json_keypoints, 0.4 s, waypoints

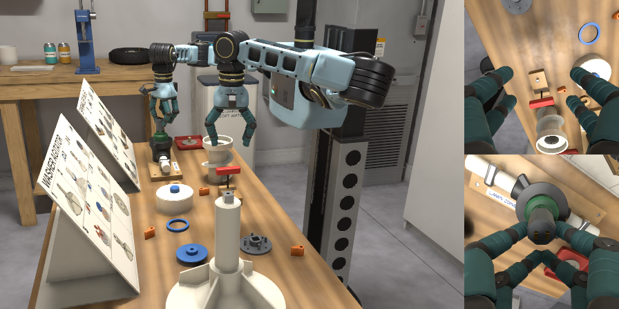R 477 -129 154, 0 0 -100, 51 -86 0, 20, tips 19 -18 130, 19 18 130, -19 5 130, -19 -5 130. L 370 299 229, 0 0 -100, 97 -25 0, 59, tips 19 38 131, 19 -38 131, -19 -38 131, -19 38 131. Base. Camera 636 1230 568, -26 -89 -37, -96 27 2
{"right": {"points": [476.8, -128.4, 274.0, 466.4, -111.4, 154.0, 486.9, -146.2, 154.1], "thumb": [18.8, -18.1, 129.7], "index": [18.6, 18.5, 130.4], "middle": [-18.6, 4.7, 130.1], "ring": [-18.6, -4.7, 129.6]}, "left": {"points": [369.9, 300.0, 349.3, 408.0, 289.5, 229.3, 331.5, 309.5, 229.3], "thumb": [18.6, 37.6, 131.0], "index": [18.6, -37.8, 131.3], "middle": [-18.6, -37.7, 131.3], "ring": [-18.6, 37.5, 131.2]}, "base": [0.0, 0.0, 0.000]}

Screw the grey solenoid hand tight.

{"right": {"points": [475.1, -122.5, 274.6, 472.7, -109.5, 154.6, 477.8, -135.6, 154.6], "thumb": [18.9, 5.8, 117.8], "index": [18.6, -18.5, 107.5], "middle": [-18.6, -29.2, 103.1], "ring": [-18.6, 28.2, 103.7]}, "left": {"points": [370.2, 301.3, 348.9, 408.6, 290.4, 228.9, 331.7, 310.4, 228.8], "thumb": [18.5, 36.6, 131.0], "index": [18.6, -37.5, 131.3], "middle": [-18.6, -37.5, 131.3], "ring": [-18.6, 37.3, 131.2]}, "base": [0.2, -0.3, 0.000]}
